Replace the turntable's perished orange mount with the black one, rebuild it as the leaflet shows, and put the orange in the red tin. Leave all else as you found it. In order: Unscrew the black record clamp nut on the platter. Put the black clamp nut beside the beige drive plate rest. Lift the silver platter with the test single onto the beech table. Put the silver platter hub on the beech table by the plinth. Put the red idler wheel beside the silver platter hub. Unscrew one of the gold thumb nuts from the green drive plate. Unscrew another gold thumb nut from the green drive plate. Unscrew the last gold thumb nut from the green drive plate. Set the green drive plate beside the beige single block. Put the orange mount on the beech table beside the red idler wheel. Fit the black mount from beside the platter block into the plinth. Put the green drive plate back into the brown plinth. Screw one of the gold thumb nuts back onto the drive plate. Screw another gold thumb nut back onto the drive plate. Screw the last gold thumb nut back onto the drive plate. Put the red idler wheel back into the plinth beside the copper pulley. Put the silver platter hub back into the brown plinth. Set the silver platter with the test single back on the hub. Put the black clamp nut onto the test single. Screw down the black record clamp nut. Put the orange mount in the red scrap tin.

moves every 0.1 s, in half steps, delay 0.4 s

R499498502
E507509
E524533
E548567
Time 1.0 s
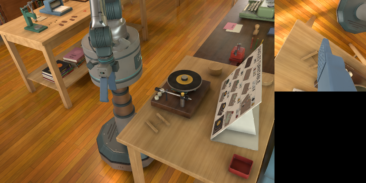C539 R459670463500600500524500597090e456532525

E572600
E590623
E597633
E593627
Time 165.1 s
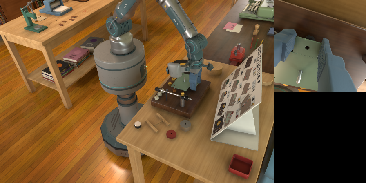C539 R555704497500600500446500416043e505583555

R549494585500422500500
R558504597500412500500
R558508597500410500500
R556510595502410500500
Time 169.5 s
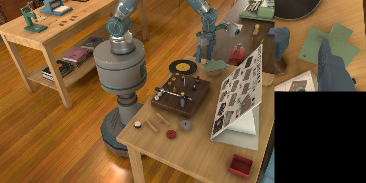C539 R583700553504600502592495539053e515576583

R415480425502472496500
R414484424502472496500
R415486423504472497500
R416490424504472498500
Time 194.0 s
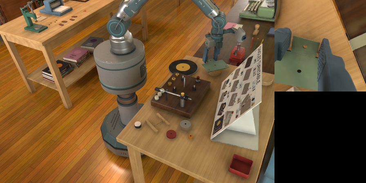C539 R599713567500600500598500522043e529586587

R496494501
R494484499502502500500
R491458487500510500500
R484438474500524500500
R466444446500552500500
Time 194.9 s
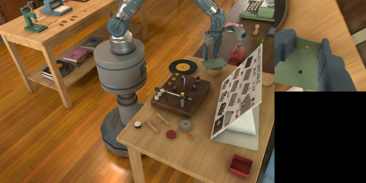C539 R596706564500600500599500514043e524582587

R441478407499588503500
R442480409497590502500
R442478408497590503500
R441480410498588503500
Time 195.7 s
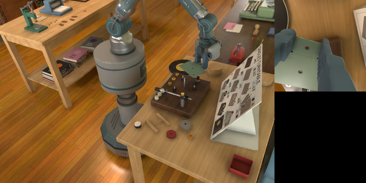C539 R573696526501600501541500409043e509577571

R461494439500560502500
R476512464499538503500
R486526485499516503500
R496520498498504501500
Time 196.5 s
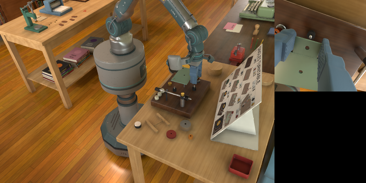C539 R555696497500600500448500415043e502580558

hold
R498496504
R499496506
hold
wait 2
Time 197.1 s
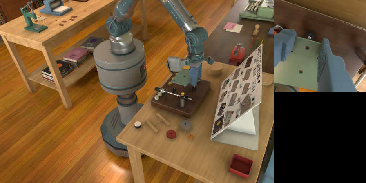C539 R555697497500600499447500415043e503580557

hold
R499500503
R499506503
R498510504
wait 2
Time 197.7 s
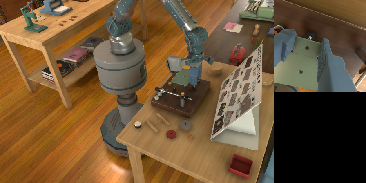C539 R555697497500600499447500415043e503580557

hold
R498508501
R498520501501502502500
R498530501
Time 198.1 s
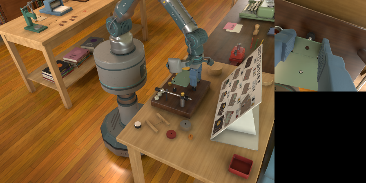C539 R555699497500600499447500415043e503581557

R499530503
R499526503
R498520501
R498512501
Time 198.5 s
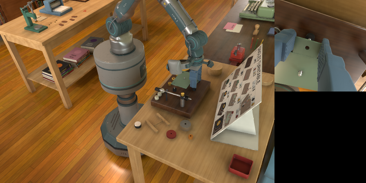C539 R555703497499600500447500415043e504582556

hold
hold
hold
R499498498
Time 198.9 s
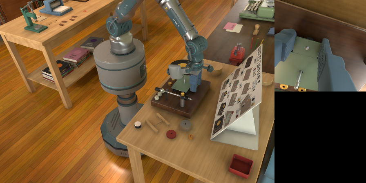C539 R555709497499600500447500415043e506585553

R499500498
R499502503
R498502508499500498500
R499500506
R502496499
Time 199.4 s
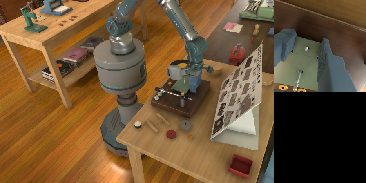C539 R555709497499600500447500415043e506585553

R498498501
R494498506
R495498503
R498496497
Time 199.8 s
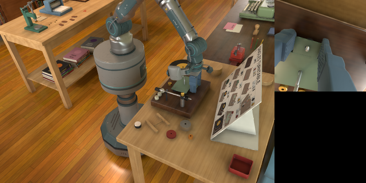C539 R555710497500600500447500415043e506585553

R498498501
R500498507
R500496507
R498496501
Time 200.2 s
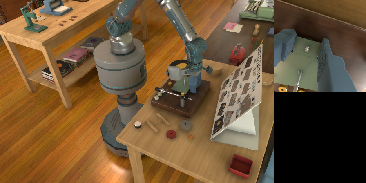C539 R555710497500600500447500415043e506585553

hold
R498496501
hold
hold
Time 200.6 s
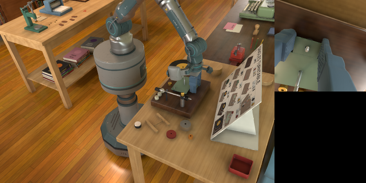C539 R555710497500600500447500415043e506585553

R499496503500500500514
R499496503500500500505
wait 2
R498498501
hold
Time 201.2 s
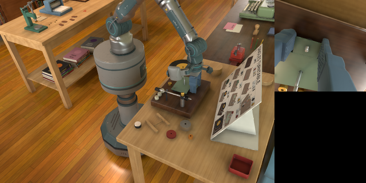C539 R555710497500600500447500415043e506586553

R498498501500500500505
R497496499
R496484498
R497462499
R499440503
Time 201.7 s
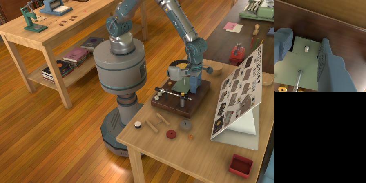C539 R555710497500600500447500415048e506586553

R498426504
R498420504
R498416501
R498424501
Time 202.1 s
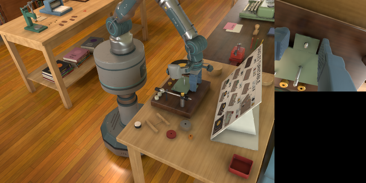C539 R555706497500600500447500415053e505584554

R498440501
R497462502
R498480501
hold
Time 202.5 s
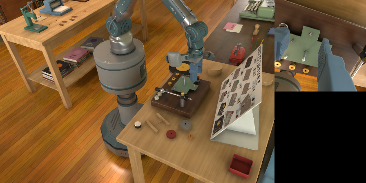C539 R555689497500600500447500415053e501578559

hold
hold
B500499500
B499493500
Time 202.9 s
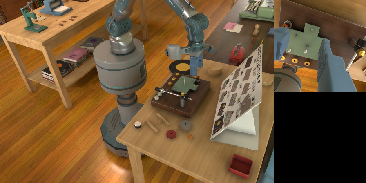C539 R555682497500600500447500415053e499576561

B497485500
B494477500
B493470500
B491463500
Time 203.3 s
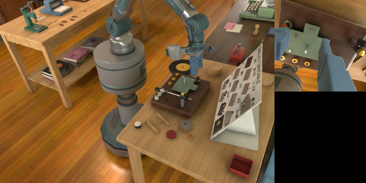C539 R555682496500600500447500415053e498576560

B490456500
B489449500
B487444500
B486440500
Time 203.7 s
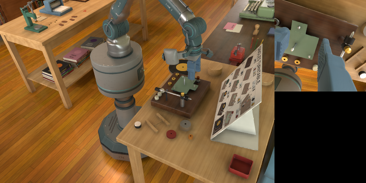C539 R549682485500600500447500415053e493576549

B485436500
B485433499
R499498503 B484431499
B484429500
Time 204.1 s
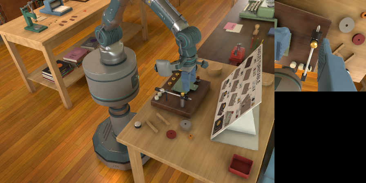C539 R539682466500600500447500415053e485576534

B484429500
B484430500
B485432500
B485434500
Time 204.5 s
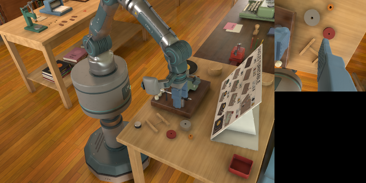C539 R524682436500600500447500415053e468576501

B486437500
B486441500
B488447499
B489453499
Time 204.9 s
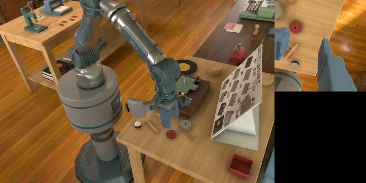C539 R513682412500600500447500415053e458576480

B491459500
B492465500
B494472500
B496480500
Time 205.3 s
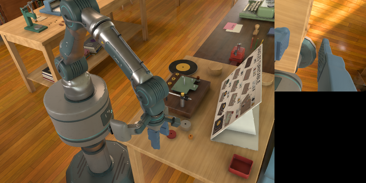C539 R501682390500600500446500416053e446576457

B497489500
hold
hold
hold
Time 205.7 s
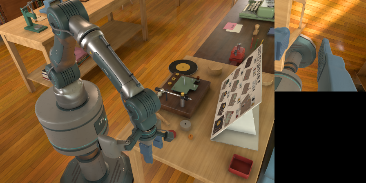C539 R495682377500600500446500416053e439576443

hold
hold
hold
R506498534497480499478
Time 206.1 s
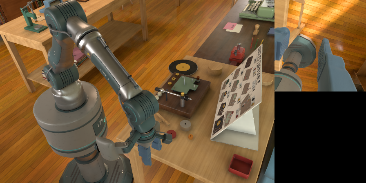C539 R494682376500600500446500416053e438576441

R515502569496458500500
R523502598496440500500
R524504608496432500500
R525504609496430500500
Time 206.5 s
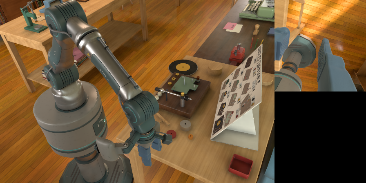C539 R494682376500600500448500415053e438576440

R525504612496430499500
R525504613496428499500
R526504613495428497500
R526502612496430496500
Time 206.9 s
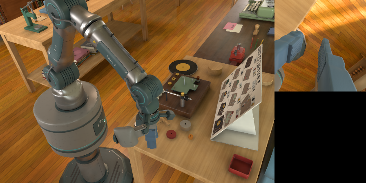C539 R500684399500600496497496400031e437569454

R528502611496430496500
R528504613498430496500
R527504612498428496500
R527502612499428494500
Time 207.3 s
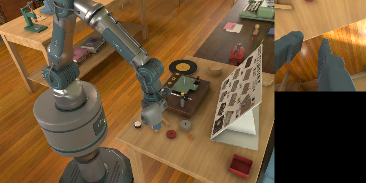C539 R505685420504600493542492410031e436566463

R527502614500430494500
R525504613501430494500
R525504614503430495500
R526504614503430495500
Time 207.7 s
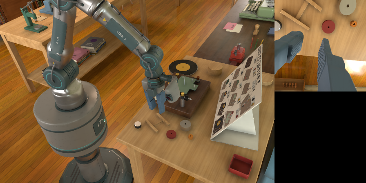C539 R512687447511599493586487450031e434563475

R529504613502428494500
R527504613505428493500
R527502614506430495500
R527504614506430494500
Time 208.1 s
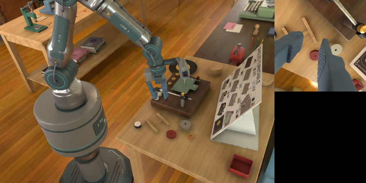C539 R516688468515599499599485493031e435562480

R527504614507428495500
R525504616507428496500
R524510611507432495500
R517538585506448496500
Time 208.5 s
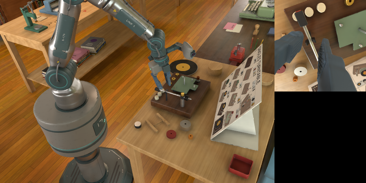C539 R522689492516598508588482544031e438563486

R512566554506466498500
R506572525504484498500
R501558506
R498530500
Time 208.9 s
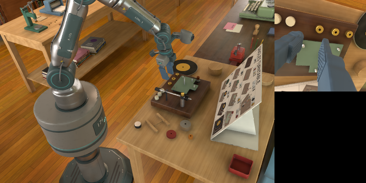C539 R528694518512598518551478583031e448569495

R498510498
hold
hold
hold
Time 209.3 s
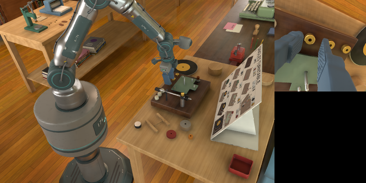C539 R529706521511597521545476586031e456574497

hold
R498496498
R497496495
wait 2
R498498498
hold
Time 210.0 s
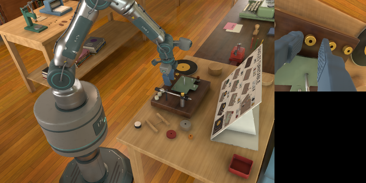C539 R529706521512597521545476586031e457574497

R498500498
R498508500
R498516500502500502500
R498520500
R498518500500500500496
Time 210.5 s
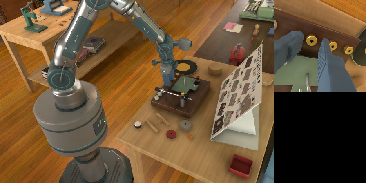C539 R529707521512597521545476586031e457574497

R496510499
R496506499500500500493
R496506497
R498502498500500498491
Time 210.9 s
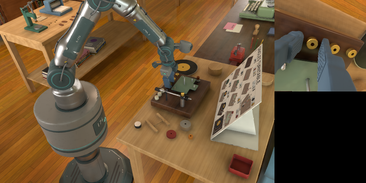C539 R529710521510597522545476586031e459576497

R499502496
R496500497
hold
R496500497502500500495
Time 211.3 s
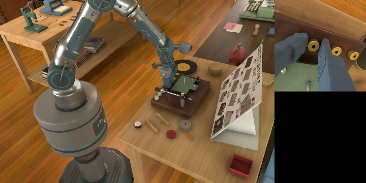C539 R528711520510597521545477586019e460577497

hold
hold
R496494497
R496486497500496500500
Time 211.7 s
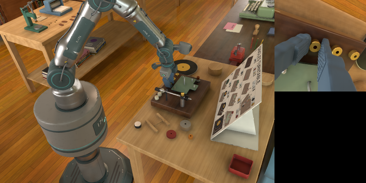C539 R529712520511597521545476586018e460577497

R499470496500480500500
R499460494500460500500
R499468487500430500500
R496482484500404500500
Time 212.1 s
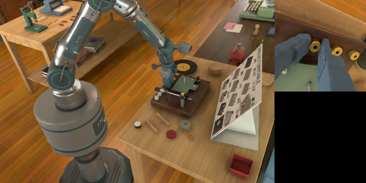C539 R528711520511597522545476586018e460577497

R498490481501390503500
R497492480500386503500
R497490479501384502500
R498490479500384500500
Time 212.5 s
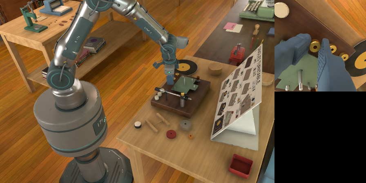C539 R528705518502597524508476597018e458575495

R499490477500384500500
R500490476498384500500
R501490476498382502500
R502490477499382502500
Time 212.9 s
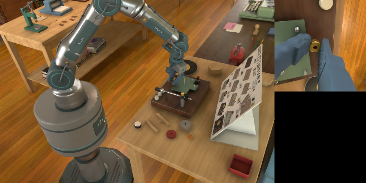C539 R528703514482597516425476562018e466581495

R504490476500384500500
R504490476499384499500
R504490476499384498500
R506490476499384498500
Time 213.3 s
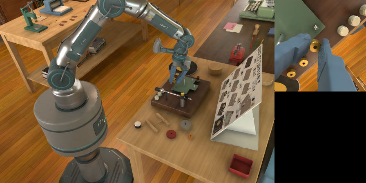C539 R529702510476597499403476493018e468584498

R507490479498386498500
R506490480498392498500
R505490485498408499500
R504494489500430500500
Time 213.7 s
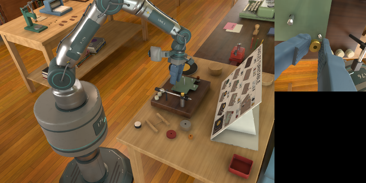C539 R530701505485597481443476421018e465582501

R502512494500456500500
R499528496501478499500
R499522499
hold
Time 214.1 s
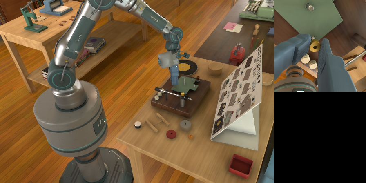C539 R532699501502597476511476404018e459577501

hold
hold
hold
R498506497
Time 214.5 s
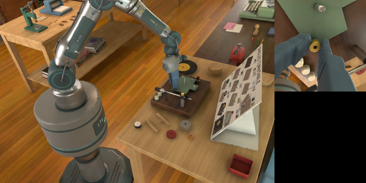C539 R533704501506597477526476406018e459577501

R497514497
hold
hold
R497498500
hold
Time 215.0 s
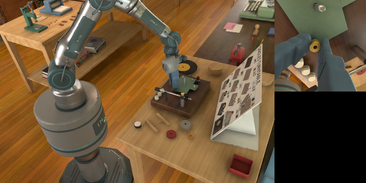C539 R532705500506597477525476406018e460578501

R499498498
hold
R499498498
R499502498
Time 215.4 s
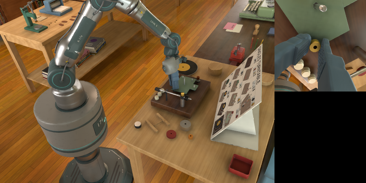C539 R532706500506597477525476406018e460578501

R499504498
R499502498
R500500497499500498515
R501500494499500498505
hold
